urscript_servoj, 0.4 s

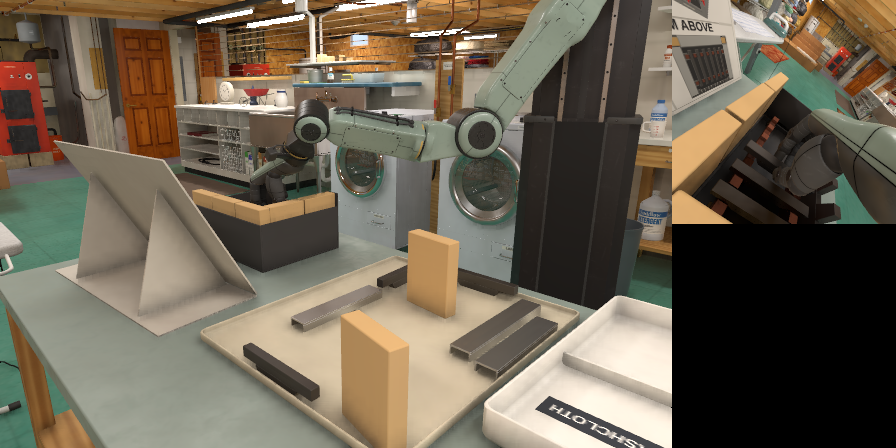R joints 56 29 73 -29 -77 52, 384 -604 63, 0 -2 -100, -30 -95 2, 8, tips 19 44 148, 30 71 150, 7 71 149, -13 52 67. Torso joints 738. Base. Camera 1277 37 370, -85 -45 -28, -46 89 -2
servoj([0.9772, 0.5128, 1.2668, -0.5118, -1.3479, 0.9032])
rq_move(238)
set_thumb([0.019, 0.044, 0.148])
set_index([0.030, 0.071, 0.150])
set_middle([0.007, 0.071, 0.149])
set_ring([-0.013, 0.052, 0.067])
set_torso([0.738])
set_base([0.000, 0.000, 0.0000])

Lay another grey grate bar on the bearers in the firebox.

servoj([0.9746, 0.5073, 1.2508, -0.5157, -1.3292, 0.9177])
rq_move(255)
set_thumb([0.024, 0.074, 0.135])
set_index([0.027, 0.053, 0.143])
set_middle([0.007, 0.057, 0.143])
set_base([0.000, 0.000, -0.0004])
